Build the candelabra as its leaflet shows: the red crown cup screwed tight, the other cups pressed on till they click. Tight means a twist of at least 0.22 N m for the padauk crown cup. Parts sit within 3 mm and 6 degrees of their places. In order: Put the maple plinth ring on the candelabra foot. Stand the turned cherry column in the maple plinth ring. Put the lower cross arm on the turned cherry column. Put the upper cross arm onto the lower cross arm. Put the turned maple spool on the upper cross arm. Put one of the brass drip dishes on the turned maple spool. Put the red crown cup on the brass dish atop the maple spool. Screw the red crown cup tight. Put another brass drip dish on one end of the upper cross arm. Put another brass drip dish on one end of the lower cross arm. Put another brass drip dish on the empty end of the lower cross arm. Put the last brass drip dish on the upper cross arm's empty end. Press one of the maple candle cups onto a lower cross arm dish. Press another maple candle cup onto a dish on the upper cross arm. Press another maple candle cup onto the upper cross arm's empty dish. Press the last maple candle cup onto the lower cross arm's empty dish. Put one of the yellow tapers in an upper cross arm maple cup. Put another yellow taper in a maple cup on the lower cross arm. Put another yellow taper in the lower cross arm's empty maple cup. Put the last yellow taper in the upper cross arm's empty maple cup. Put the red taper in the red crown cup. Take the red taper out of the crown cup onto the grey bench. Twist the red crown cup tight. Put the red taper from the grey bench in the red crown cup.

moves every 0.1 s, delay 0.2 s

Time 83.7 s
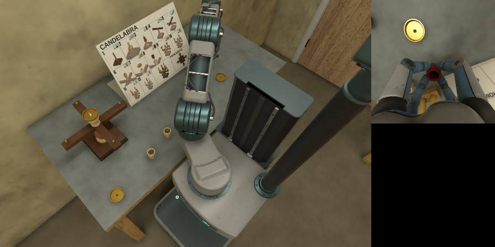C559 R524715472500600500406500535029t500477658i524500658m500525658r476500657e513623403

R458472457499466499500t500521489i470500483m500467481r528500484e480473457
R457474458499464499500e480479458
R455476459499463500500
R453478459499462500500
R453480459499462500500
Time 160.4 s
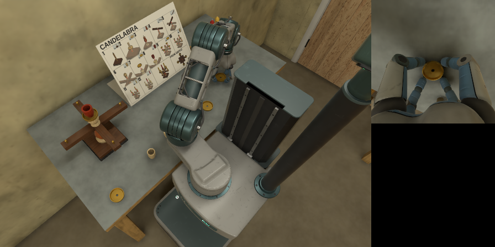C559 R547730458500600500576500565058t500461658i538500658m500538658r462500657e520629401

Rt500505500i494500500m500495500r505500500
Rt500502499i497500499m500497499r503500499
Rt500505498i491500497m500491497r509500497
Rt500509496i485500494m500485494r515500494
Rt500510497i484500494m500484494r516500494
Rt500506498i489500496m500490496r510500496
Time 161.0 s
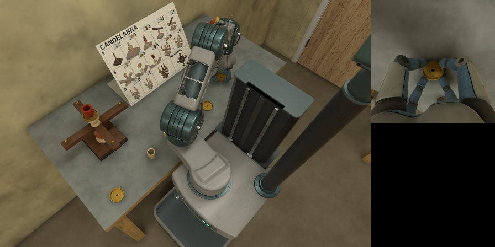C559 R547730458500600500576500564047t500467657i533500658m500533657r466500657e520629401

Rt500501500i497500499m500498500r503500500
Rt500501500i496500499m500497499r504500499
Rt500502500i495500499m500496499r505500499
R500502499i494500498m500495498r506500498
Rt500503499i492500497m500493498r507500497
Rt500504498i491500496m500492497r509500496
Rt500505498i490500496m500491497r510500496
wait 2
R499495499
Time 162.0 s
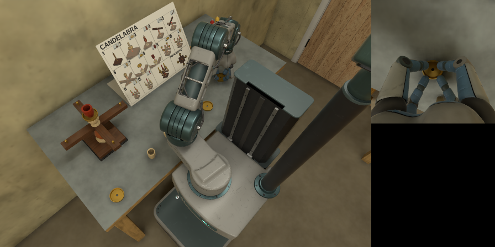C559 R547729458500600500576499565034t500473655i526500655m500526655r473500655e520629400

R498488499
R491483497
R481481493500499500500
R469479488500498500500
R460476484500497500500
R452473481500497500500
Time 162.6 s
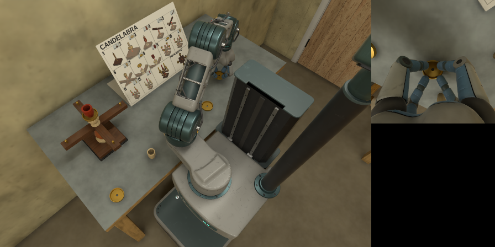C559 R541722456500600500576500565034t500473655i526500656m500526655r473500655e514624395

R448472480499497500500
R446473479499496500500
R446474479499496500500
R445474478499496501500
R445475478500496501500
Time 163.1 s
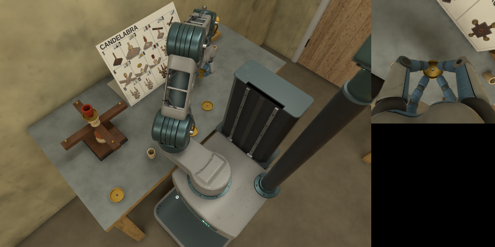C559 R515708445501600501571499570034t500473655i526500656m500526655r473500655e497614378

R445478477500495500500
R444480476499495500500
R443483475499495500500
R443486475499495500500
R443489473500495501500
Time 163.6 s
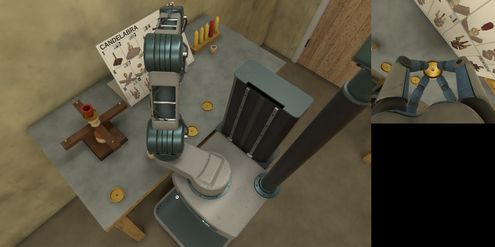C559 R485696433500600500566499575034t500473655i526500656m500526655r473500655e485610362

R443491473500495501500
R444491472499495500500
R444491473499496500500
R443490473500496500500
R443490473500495501500
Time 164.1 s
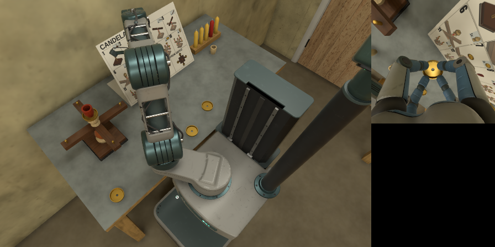C559 R455691418501600500559500581034t500473655i526500656m500526655r473500655e476609351

R443490473500495501500
R443491474500496500500
R443492474500496500500
R443494473500496501500
R446497475500497501500
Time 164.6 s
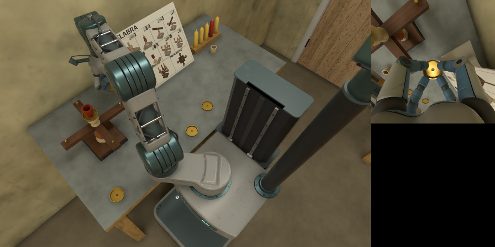C559 R424685403501600500552499585034t500473655i526500656m500526656r473500655e465611346

R451501477500497501500
R461506482
R472508486500498501500
R485506493
hold
